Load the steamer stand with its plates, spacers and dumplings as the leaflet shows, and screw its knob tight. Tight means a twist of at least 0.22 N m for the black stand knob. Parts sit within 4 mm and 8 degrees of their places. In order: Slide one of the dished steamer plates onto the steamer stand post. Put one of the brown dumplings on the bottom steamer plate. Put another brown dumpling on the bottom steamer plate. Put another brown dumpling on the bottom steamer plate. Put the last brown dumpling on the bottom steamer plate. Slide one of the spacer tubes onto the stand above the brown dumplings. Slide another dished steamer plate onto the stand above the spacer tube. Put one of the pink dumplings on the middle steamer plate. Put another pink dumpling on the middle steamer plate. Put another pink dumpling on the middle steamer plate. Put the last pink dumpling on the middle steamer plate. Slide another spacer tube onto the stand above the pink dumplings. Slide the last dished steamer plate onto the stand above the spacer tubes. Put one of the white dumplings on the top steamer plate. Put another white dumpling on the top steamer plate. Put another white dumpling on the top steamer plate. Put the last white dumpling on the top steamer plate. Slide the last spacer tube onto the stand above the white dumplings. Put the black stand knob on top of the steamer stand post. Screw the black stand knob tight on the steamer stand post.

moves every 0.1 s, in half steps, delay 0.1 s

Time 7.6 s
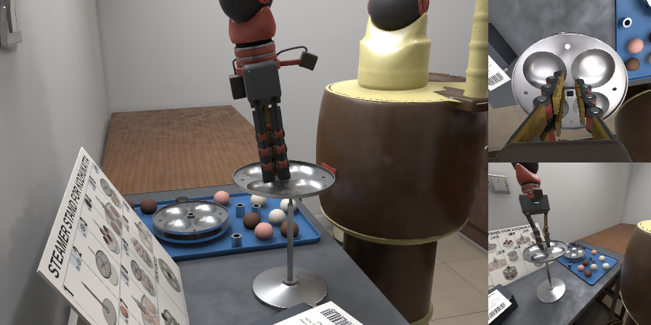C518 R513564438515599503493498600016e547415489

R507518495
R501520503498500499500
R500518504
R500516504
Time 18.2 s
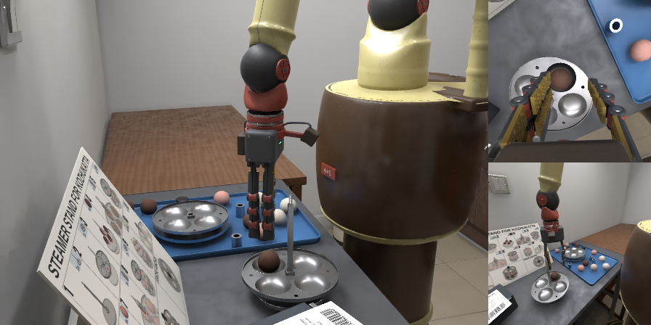C518 R508592453499600501527499596054e539427484

R490488605501516498500
R487498605503516499500
R485502605503516499500
R489512602502514501500
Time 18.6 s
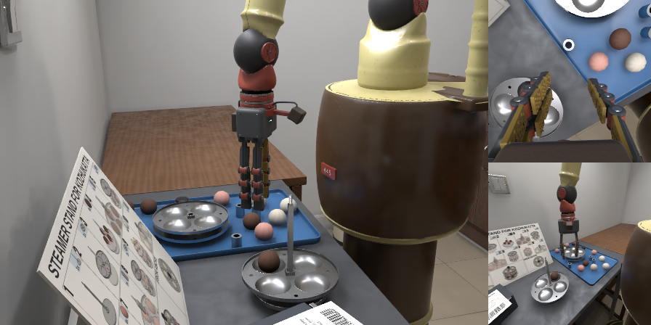C518 R506589474500600500538500592054e537422497

R492524601502514501500
R495542589502516501500
R495554572502514501500
R499556547502510501500
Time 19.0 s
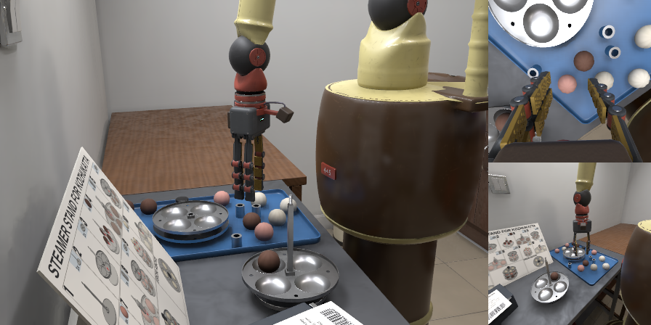C518 R503594494500600500548500588054e530425507

R501546525502506501500
R502526510
R501506503
R504498502
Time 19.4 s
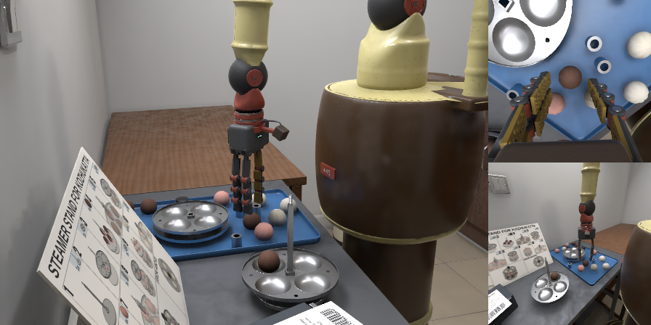C518 R502604500500600501553499585054e523432508

hold
hold
hold
hold
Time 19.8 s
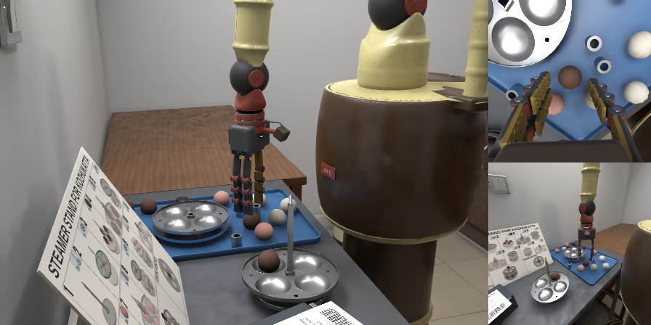C518 R503604500500600501553499585054e523432508

R501498503
R501498503
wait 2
R501518503
R503536504
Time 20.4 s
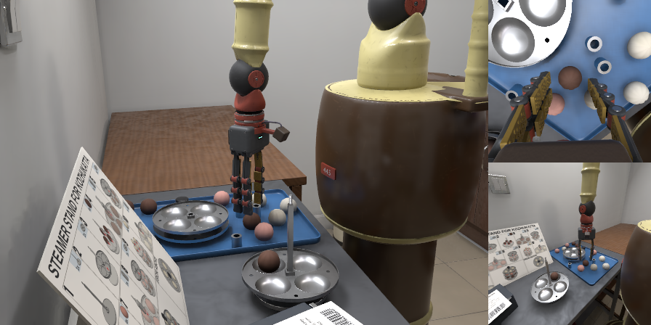C518 R503604500500600501553499585054e523433508

R503540504
R499530502500500500482
R501518503
hold
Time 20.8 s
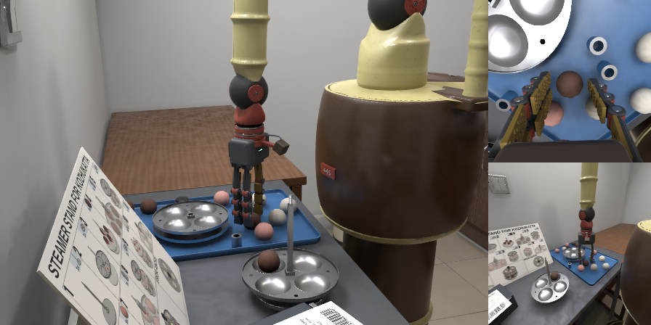C518 R503612500501600501553498585054e518440506

R504498502499500502500
hold
hold
hold
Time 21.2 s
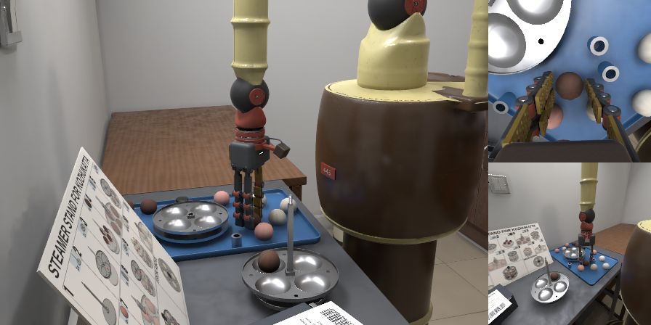C518 R503613500500600501553499585042e517441506

R501498503500500500495
hold
hold
R501472503500498500500
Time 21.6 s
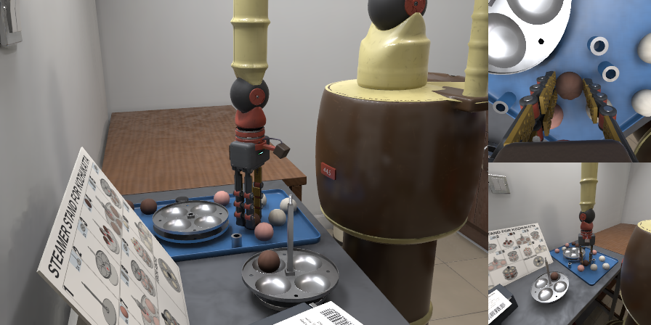C518 R503613500500600501553499585038e517441506

R504446497500496500500
R515426479500492500500
R531422457500488500500
R542430434500484500500
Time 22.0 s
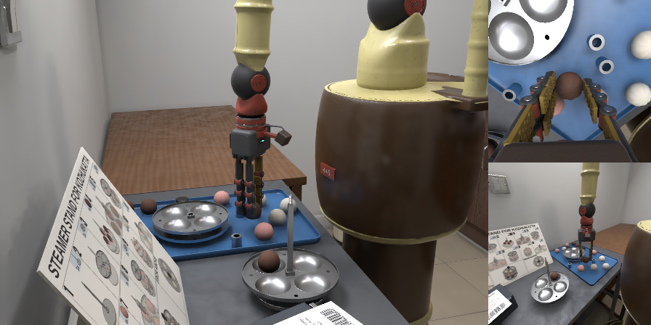C518 R504604499500600501550499587038e524432507

R552448419499484497500
R559468411499484497500
R562480408499484497500
R562490408498484499500
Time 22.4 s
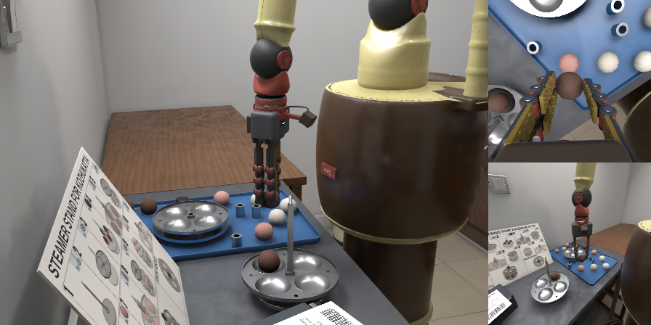C518 R515593483499600502540499592038e538423498

R560496407496484498500
R559496406496482498500
R554492402498482499500
R538496398499484497500
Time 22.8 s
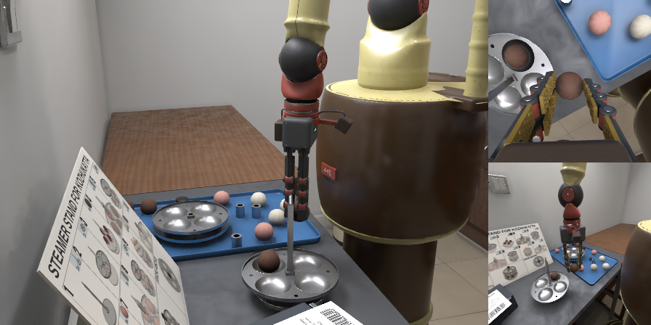C518 R527592463499600502528499596038e548423487

R520504394497484496500
R495520394496484498500
R477536403498486499500
R473548428498490499500
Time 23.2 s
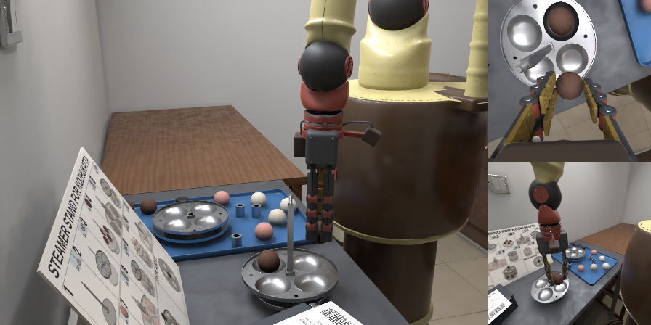C518 R532593441499600502517498599038e553427475

R478552455
R488546483
R499534497
R503518504
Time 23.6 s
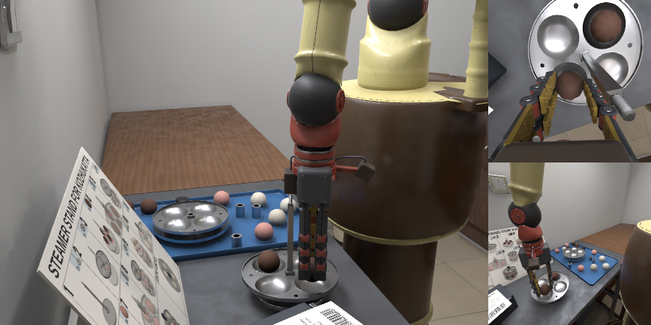C518 R527604429500600502512498599038e549438465

hold
hold
hold
R500500500
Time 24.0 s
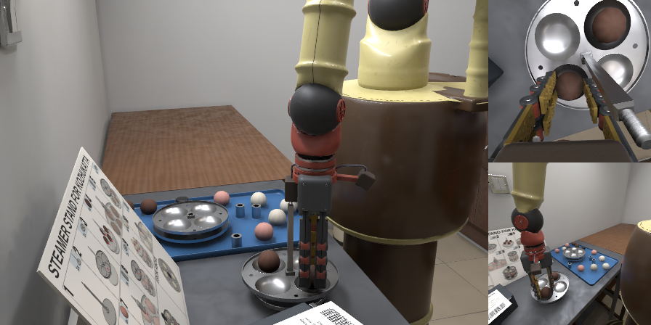C518 R528607429500600501512499599038e548441464

R502502501500500500514
R502500501500498500510
hold
hold
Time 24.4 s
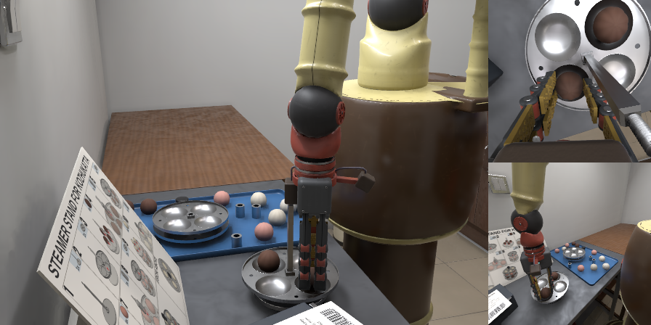C518 R528608429500600501512499599038e548441464

hold
hold
R501494503
R501476503
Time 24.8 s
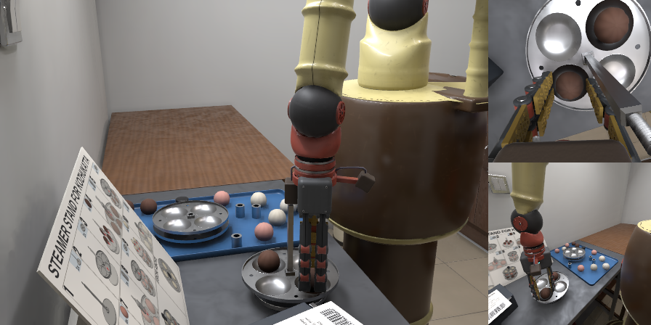C518 R528607429500600501511499599049e548441464

R498452504500500500505
R485430512
R469422527
R447432543500500500500
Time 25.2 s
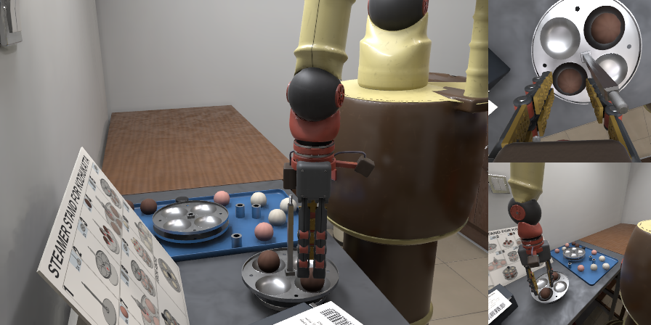C518 R526599430500600501511499599049e549435468

R431450557500498500500
R422472566
R420486569
R420494569502498501500
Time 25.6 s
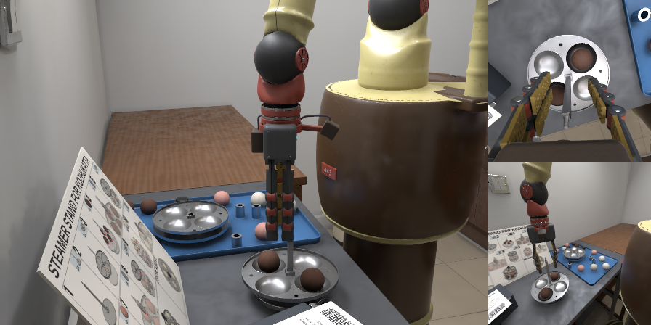C518 R513588440500600500511500599054e544427480

R419496571
R421498572502498501500
R423498573502498501500
R424498576
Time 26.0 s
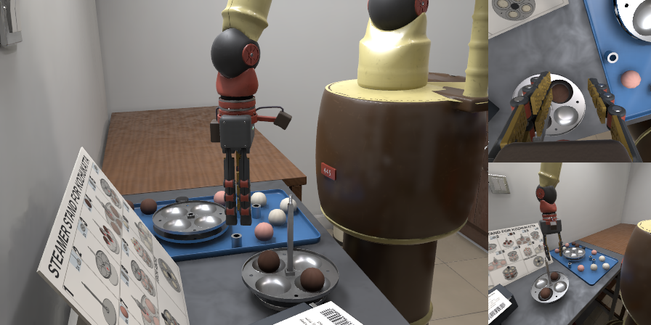C518 R495588455500600500509500600054e534427489

R425496577501498503500
R427494577
R431494579502498501500
R430496581502498501500
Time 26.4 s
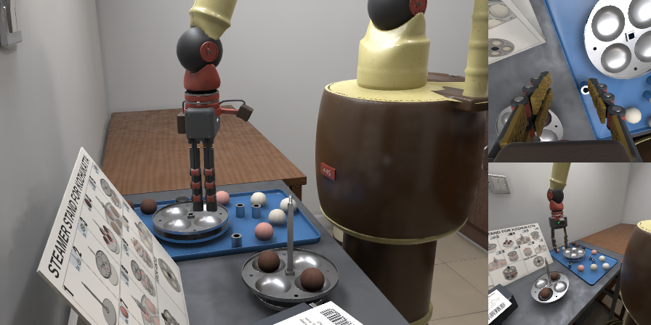C518 R479587470500600500508500600054e526428498

R428498580
R428500580501498503500
R427500577
R427502577502498501500
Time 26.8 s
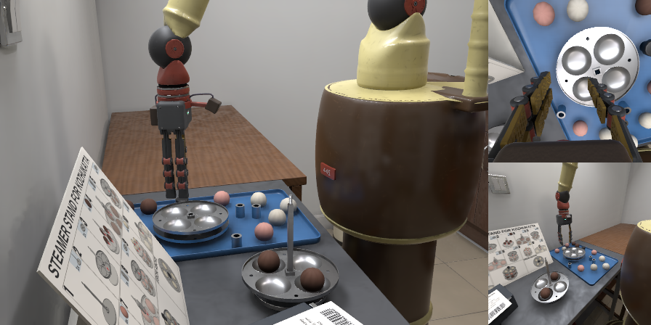C518 R464587486500600500507500600054e518430508

R425504578502498501500
R425508578502498501500
R425512577
R428518576501498503500
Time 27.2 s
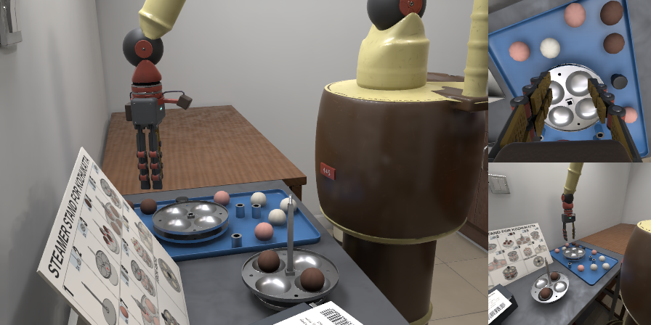C518 R447589502500600500505500600054e509435517

R432526573
R433536567501498503500
R441546555502498501500
R460550536502498501500
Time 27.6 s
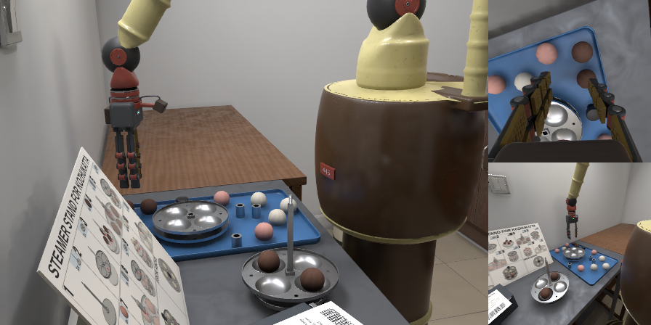C518 R432594517500600500504500600054e500445526

R479546519
R495526506
hold
R503496499
